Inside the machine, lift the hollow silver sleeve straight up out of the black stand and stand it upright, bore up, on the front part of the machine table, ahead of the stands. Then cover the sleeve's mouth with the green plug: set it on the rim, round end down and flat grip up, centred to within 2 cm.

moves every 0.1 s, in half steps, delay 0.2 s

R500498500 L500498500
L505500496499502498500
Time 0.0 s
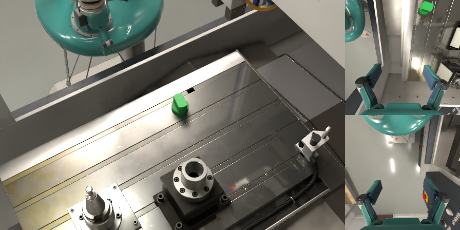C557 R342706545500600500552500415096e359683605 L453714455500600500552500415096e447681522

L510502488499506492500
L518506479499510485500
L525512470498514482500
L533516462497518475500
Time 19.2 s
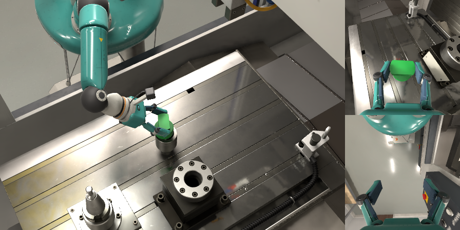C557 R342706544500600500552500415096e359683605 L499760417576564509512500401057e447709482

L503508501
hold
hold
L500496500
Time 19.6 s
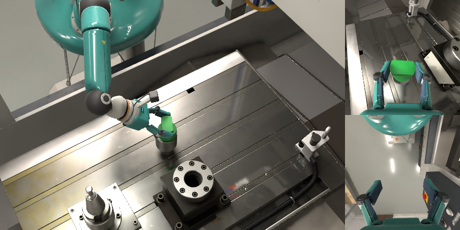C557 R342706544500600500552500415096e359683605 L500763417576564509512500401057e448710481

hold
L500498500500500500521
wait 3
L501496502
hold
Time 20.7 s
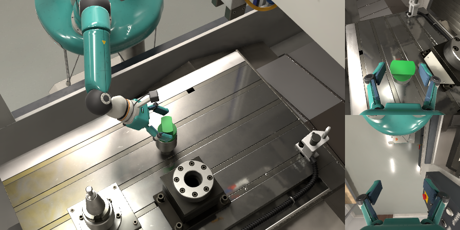C557 R342706545500600500552500415096e359683605 L500763417576564509512500401083e448710481

L460442495
L447434494
L440432492
L445440494
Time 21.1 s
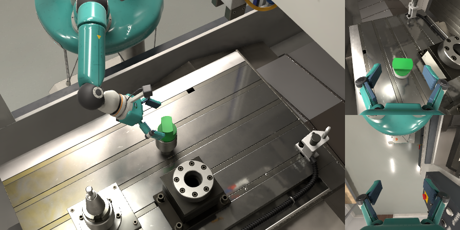C557 R342706545500600500552500415096e359683605 L493753416576565509511500401096e444707482

L454454496
L471468498
L482480498
L493490498
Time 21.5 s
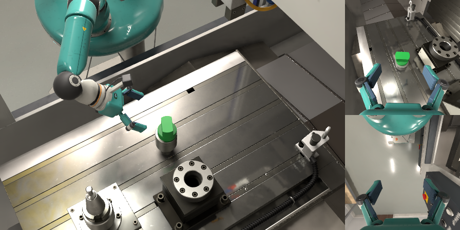C557 R342706545500600500552500415096e359683605 L482743415576565508511500401096e440707482

hold
L503496501
hold
hold
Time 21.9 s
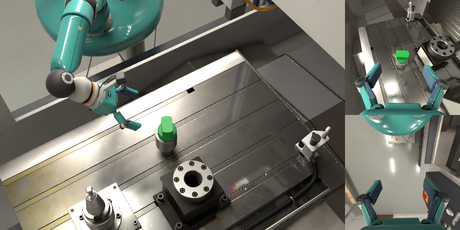C557 R342706545500600500552500415096e359683605 L480741414576565509512500401096e439708481

hold
hold
hold
hold
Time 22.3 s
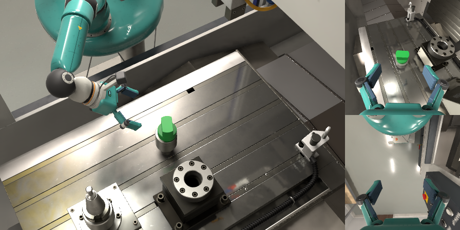C557 R342706545500600500552500415096e359683605 L480740414576565509512500401096e439708481

hold
hold
hold
hold
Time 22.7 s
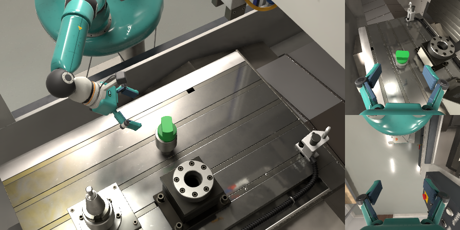C557 R342706545500600500552500415096e359683605 L480740414576565509512500401096e439708481

done
